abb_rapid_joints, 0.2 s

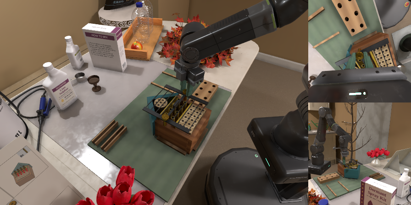R joints 16 27 94 0 58 135, 459 -179 160, 0 0 -100, -49 87 0, 23. Torso joints 380. Camera 610 354 671, -3 -69 -73, -100 7 -2
MoveAbsJ [15.7,27.1,94.4,0.2,58.4,134.9], vmax, fine, tool0;
g_MoveTo 23.3;
Set_torso [380.0];

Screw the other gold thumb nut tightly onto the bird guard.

MoveAbsJ [15.8,27.1,94.6,0.3,58.3,161.5], vmax, fine, tool0;
g_MoveTo 0.3;
